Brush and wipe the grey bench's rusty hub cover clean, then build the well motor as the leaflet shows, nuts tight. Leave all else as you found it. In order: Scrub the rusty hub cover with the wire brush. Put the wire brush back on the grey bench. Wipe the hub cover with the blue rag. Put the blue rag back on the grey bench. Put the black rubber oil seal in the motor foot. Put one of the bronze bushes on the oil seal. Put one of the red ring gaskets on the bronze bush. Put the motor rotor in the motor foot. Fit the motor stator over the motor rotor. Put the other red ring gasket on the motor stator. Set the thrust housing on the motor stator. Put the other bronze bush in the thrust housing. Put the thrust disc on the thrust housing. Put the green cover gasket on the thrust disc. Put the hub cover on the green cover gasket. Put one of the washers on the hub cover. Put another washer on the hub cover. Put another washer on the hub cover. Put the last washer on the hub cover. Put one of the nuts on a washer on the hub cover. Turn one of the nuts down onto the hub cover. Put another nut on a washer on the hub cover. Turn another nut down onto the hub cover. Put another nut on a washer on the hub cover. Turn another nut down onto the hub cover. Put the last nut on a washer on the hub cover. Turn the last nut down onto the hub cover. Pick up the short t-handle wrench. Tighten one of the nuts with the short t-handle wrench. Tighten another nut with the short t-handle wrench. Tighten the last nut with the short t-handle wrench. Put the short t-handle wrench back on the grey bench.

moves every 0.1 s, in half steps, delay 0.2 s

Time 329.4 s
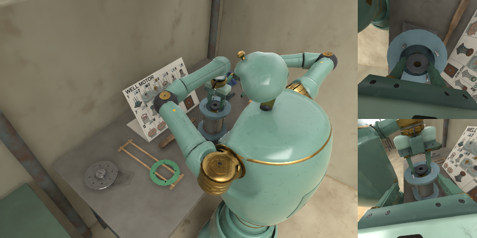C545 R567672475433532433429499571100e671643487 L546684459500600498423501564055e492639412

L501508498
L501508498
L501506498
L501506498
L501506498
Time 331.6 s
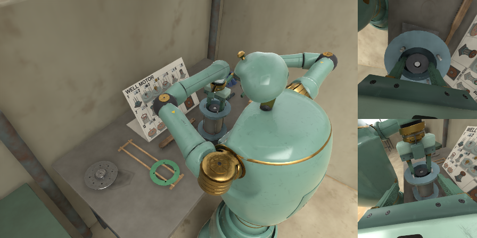C545 R567672475433532433429499571100e671643487 L546688459500600498423501564061e491642412

hold
L500498500
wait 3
L501484498
L501468498
L500450497
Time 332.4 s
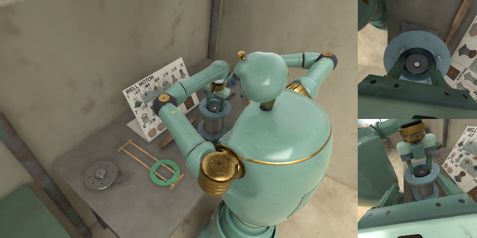C545 R567672475433532433429499571100e671643487 L545687459500600498423501564061e491641412

L495442494
L477450481e481468481
L455470463e458484467
L434490447e437498451
L423502436e426504439
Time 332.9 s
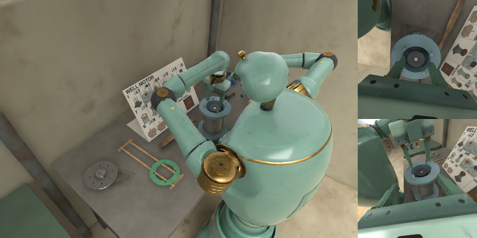C545 R567672475433532433429499571100e671643487 L541675455500600499423501564061e487633408

L419508431e423510432
L419510431e430514427
L422522433e437524427
L428536435e443534426
L438558440e452552430
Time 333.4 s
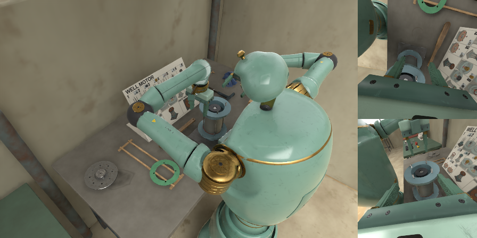C545 R567672475433532433429499571100e671643487 L521677439500600499423501564061e469636390

L442568443499498502500e459558431
L444574442e464564427
L445574440e469566420
L444572442e477564416
L445574443e485562412
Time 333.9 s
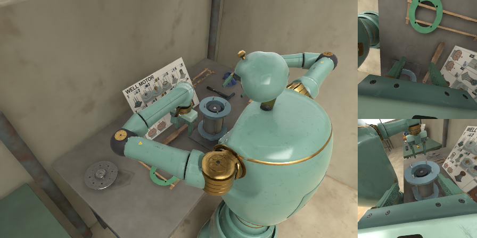C545 R567672475433532433429499571100e671643487 L505695424500600499423501563061e457652370

L445576443497498500500e492562410
L447572444
L454568447
L464562454
L472558460
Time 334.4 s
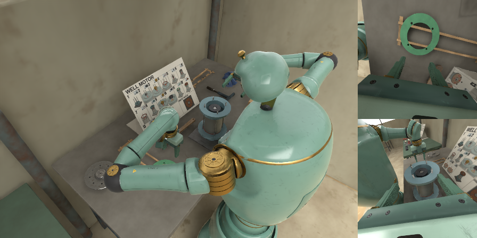C545 R567672475433532433429499571100e671643487 L491714409500600498422501563061e456667347

L479554467
L488548476
L493542485
L498532493
L500524497
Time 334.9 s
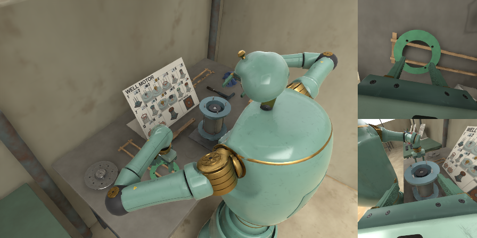C545 R567672475433532433429499571100e671643487 L486728402500600498422501563061e458674336

L500514500
L500508500
hold
hold
hold
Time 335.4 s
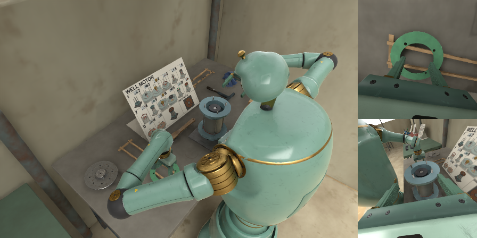C545 R567672475433532433429499571100e671643487 L486732402500600498422501563061e459676335

L501502496
L499508494
L499512494
L500514497
L501514498
L501510498
L501506498
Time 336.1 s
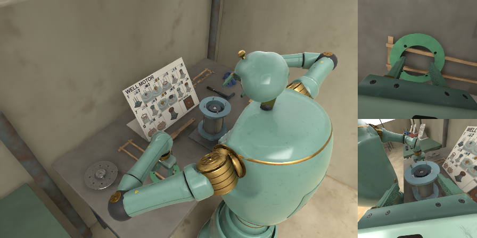C545 R567672475433532433429499571100e671643487 L486734401500600498422501562061e460677334

L500502500502500501511
hold
L500500500
hold
hold
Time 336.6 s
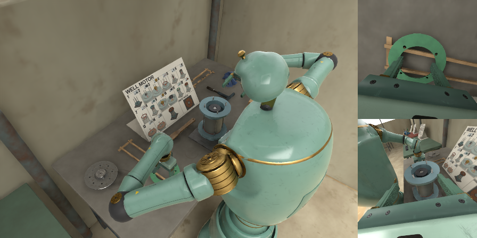C545 R567672475433532433429499571100e671643487 L486736401499600498422501563070e460678333

hold
L501496498
L501492498
L500486500
L500482500
L500474500
L500468500
L500470500
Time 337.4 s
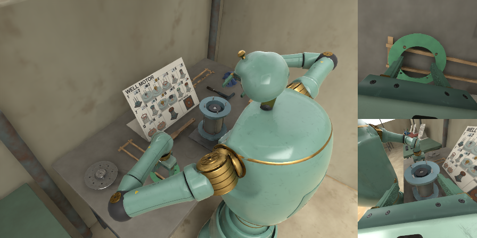C545 R567672475433532433429499571100e671643487 L486733401499600498422500563070e459676334

L501478498
L500488500
hold
L500498500
hold
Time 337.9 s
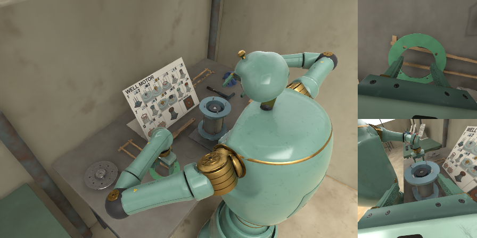C545 R567672475433532433429499571100e671643487 L486727401499600498422500563070e458673334

L502496501
L506482509
L513462519
L522438531
L528420540
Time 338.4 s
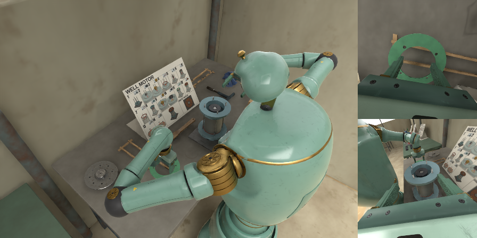C545 R567672475433532433429499571100e671643487 L487723403499600499422500563070e457672337

L531412545
L533410546e491446577
L539414548
L545418547
L550420547
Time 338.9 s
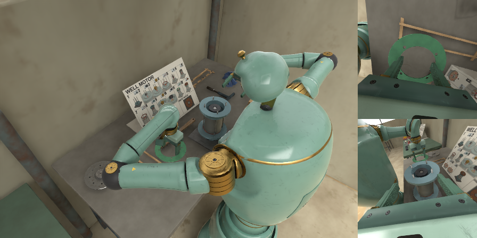C545 R567672475433532433429499571100e671643487 L495701414499600498422500563070e455658356

L553422546500502497500
L553422546
L552424548500502500500
L553432549e537444569
L561444552
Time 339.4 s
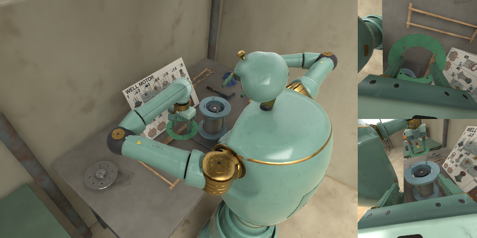C545 R567672475433532433429499571100e671643487 L509681427500600498423501563070e460639375

L569466558
L576486563
L578496567e561496579
L579496568
L579498565
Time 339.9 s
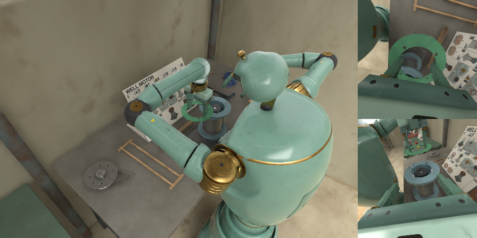C545 R567672475433532433429499571100e671643487 L527673442499600497423501564070e474631395

L574500561
L560506554
L541512542
L526518529
L514520518e514526515
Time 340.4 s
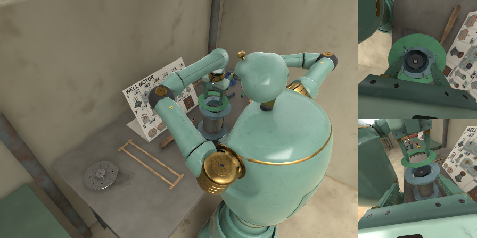C545 R567672475433532433429499571100e671643487 L544674457499600497423501563070e491630410

L507520508
L502516501
L498510499
L498506499
L501502498
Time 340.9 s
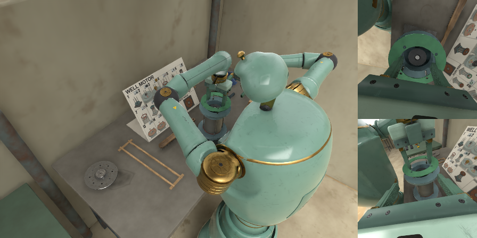C545 R567672475433532433429499571100e671643487 L546678459499600498423501563070e493634412

hold
hold
L500502500
L500506500500502500500
L501506498
L501506498
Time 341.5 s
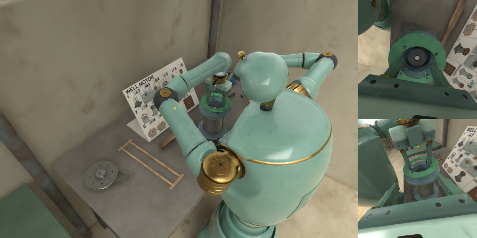C545 R567672475433532433429499571100e671643487 L546679459499600498423501564070e493635412

L501506498
L500504500
L500504500
L500504500
L501506498
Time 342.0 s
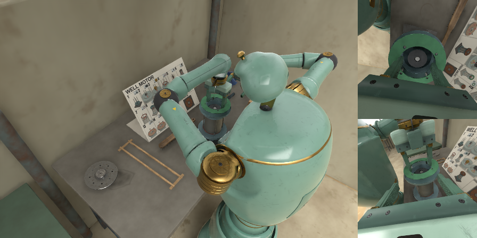C545 R567672475433532433429499571100e671643487 L546681459499600498423501564070e492636412

L501506498
L500506500
L500504500
L501504498
hold
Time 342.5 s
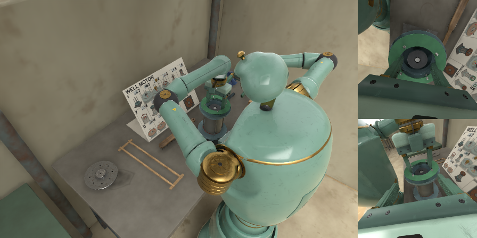C545 R567672475433532433429499571100e671643487 L546682459499600498423501564070e492638412

hold
L500500500
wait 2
L501502498
L501504498
L500506500
L500506500
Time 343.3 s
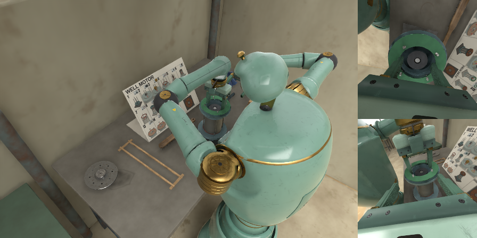C545 R567672475433532433429499571100e671643487 L546683459499600498423501564070e492638412

L500508500
L500510500
L500512500500500500500
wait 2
L501508498
L501506498
L500502500
L500500500500500500490
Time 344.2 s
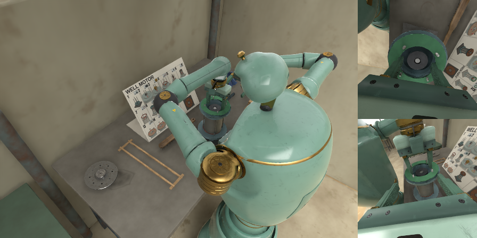C545 R567672475433532433429499571100e671643487 L546684459500600498423501564070e492638412

L500500500500500500490
hold
hold
hold
hold
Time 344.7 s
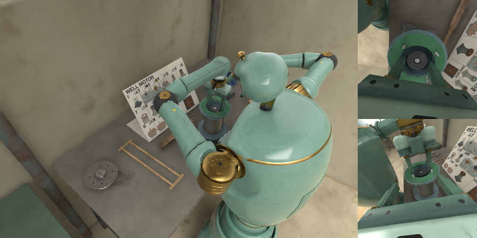C545 R567672475433532433429499571100e671643487 L546684459500600498423501564060e492638412

L501484498
L500470497500500500505
L490458493
L477458484500500500497
L451472469e456488468
L427490457e435504453
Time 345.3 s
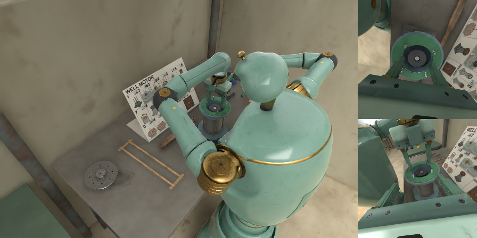C545 R567672475433532433429499571100e671643487 L544676458500600498423501564062e491633410

L414500448e426510441
L412502444
L411504445
L410506447499500502504
L409516451497498500500e443524429
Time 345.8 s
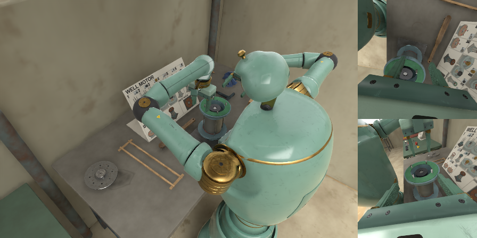C545 R567672475433532433429499571100e671643487 L523675445500600499423501564062e473634395

L410524454497496500500e449534428
L407530457499494502500
L408532460499494502500
L409534458500494500500
L408534460500494500500
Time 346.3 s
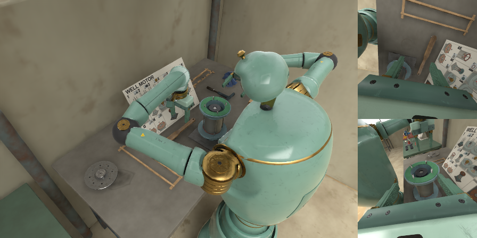C545 R567672475433532433429499571100e671643487 L499681434500600499421501561066e460642375

L409534461499494502500e479540430
L409534461499494502504e485540435
L409534461499494502500e490536436
L409532461499494502500e493532438
L409532461500494500500
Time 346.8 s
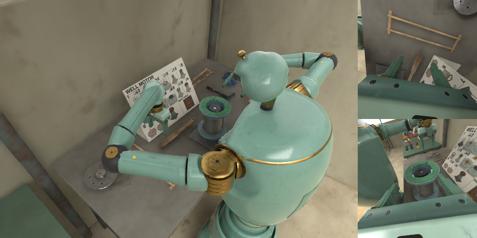C545 R567672475433532433429499571100e671643487 L475690424500600498418501557070e454652356

L409534461500494500500
L409534461499492502500
L411534460500492503500
L412534461502494501500
L412534461500494500505
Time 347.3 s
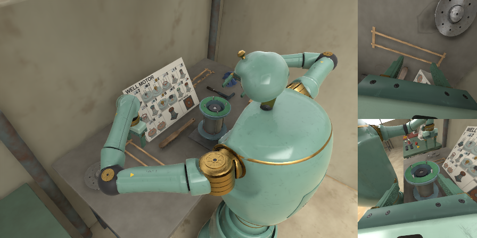C545 R567672475433532433429499571100e671643487 L451699414500600498414501552070e454659343

L409534461499494502500
L408534463500494503500
L419536466500494503497
L430538471
L439540475
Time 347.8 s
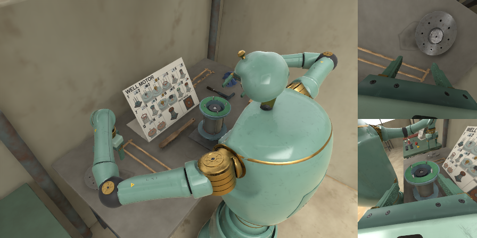C545 R567672475433532433429499571100e671643487 L428709404501600498412502547072e455664338

L448542480
L454544481
L457544484
L470540490
L485534497
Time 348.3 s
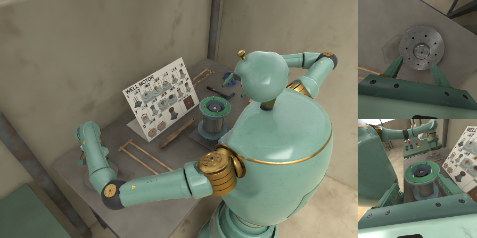C545 R567672475433532433429499571100e671643487 L414720398500600498412501547072e456669339

L494526501
L499520502
L502514501
L502508501
hold
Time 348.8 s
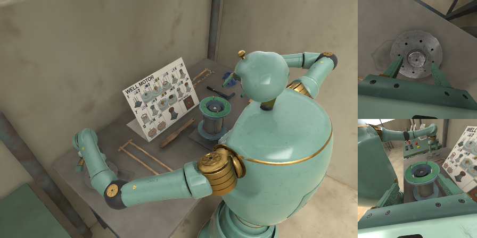C545 R567672475433532433429499571100e671643487 L412727397500600498412501547072e457672340

hold
hold
L503506500500500500494
L504512498
L503518500
L501520498
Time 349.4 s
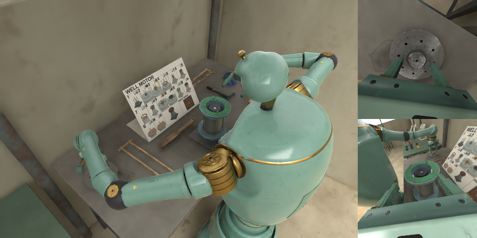C545 R567672475433532433429499571100e671643487 L413729397500600498412501547066e457672340

L501518498
L501512498
L502506501
hold
hold
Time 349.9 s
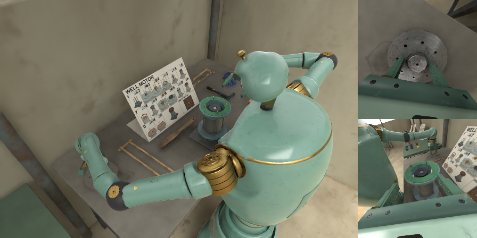C545 R567672475433532433429499571100e671643487 L413732397500600498412501547066e458674341

hold
L502504501500500500494
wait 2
L500504500500500500494
hold
L500504500500500500494
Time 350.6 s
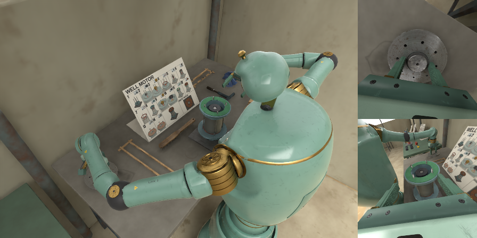C545 R567672475433532433429499571100e671643487 L413732397500600498412501547054e458674341

hold
L500504500500500500494
hold
L500504500500500500500
hold
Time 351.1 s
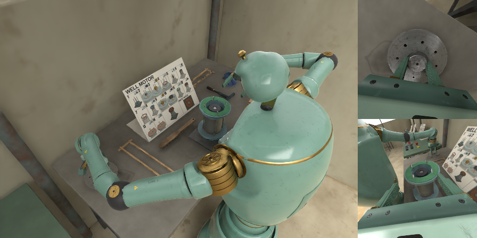C545 R567672475433532433429499571100e671643487 L413732397500600498412501547046e458674341

L500504500500500500494
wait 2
L500502500
L500500500
L500496500
L500492500
L500486500
L500482500
L500480500
L501482498
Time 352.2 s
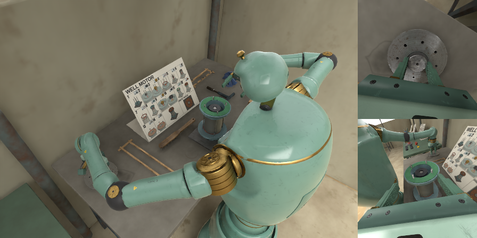C545 R567672475433532433429499571100e671643487 L413731397500600498412501547046e458673341

L501486498
L500484500
hold
hold
L503492500
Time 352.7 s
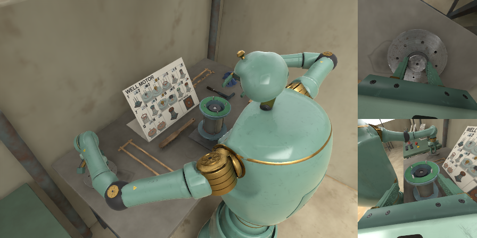C545 R567672475433532433429499571100e671643487 L413729397500600498412501547046e457672340

hold
L503490500500500500490
L507482500
L513470502
L519456504
L527446507
L545440513
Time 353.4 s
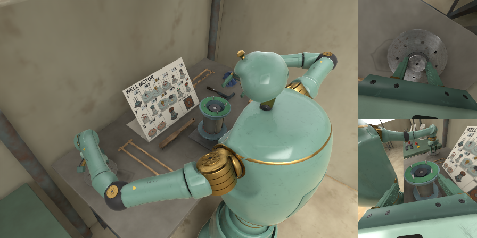C545 R567672475433532433429499571100e671643487 L414726398500600498412501547046e457671339

L563440519
L578442525
L587442526
L592442527
L592442527
